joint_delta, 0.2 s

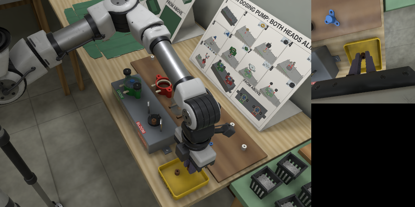R joints -8 104 98 103 77 79 -94, 608 -339 48, 0 1 -100, 3 -100 -1, 13. Torso joints 629. Base. Camera 350 -630 706, 32 60 -73, 89 -46 0

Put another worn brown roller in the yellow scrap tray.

R501478515505527487493496 T501 B500500500
